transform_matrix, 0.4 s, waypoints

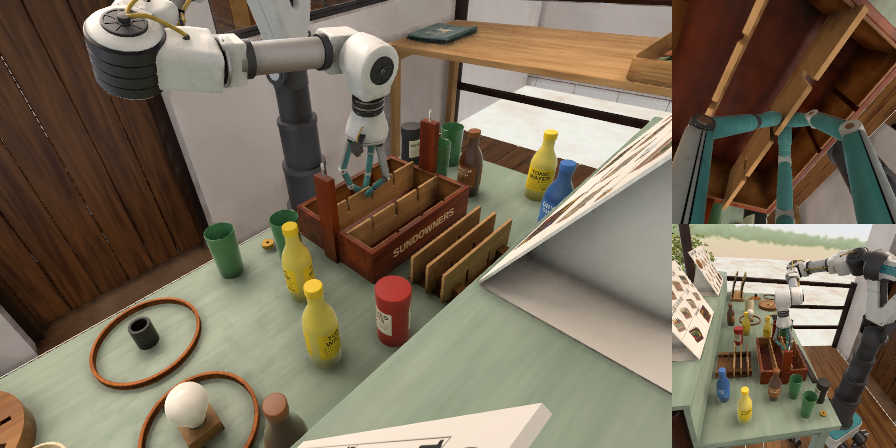R 350 -262 87, -14 11 -98, -94 30 17, 0, tips 0 -9 197, 3 3 199, -4 3 199. Base. Camera 697 -929 566, -44 67 -60, 87 48 -9
matrix: -0.316 -0.938 -0.142 0.350 -0.947 0.303 0.109 -0.262 -0.059 0.169 -0.984 0.087; gripper: 0.000; thumb: 0.000 -0.009 0.197; index: 0.003 0.003 0.199; middle: -0.004 0.003 0.199
base: 0.000 0.000 0.000

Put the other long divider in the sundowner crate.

matrix: -0.316 -0.938 -0.142 0.350 -0.947 0.303 0.109 -0.262 -0.059 0.168 -0.984 0.074; gripper: 0.053; thumb: 0.000 0.020 0.183; index: -0.034 -0.020 0.174; middle: 0.033 -0.019 0.174
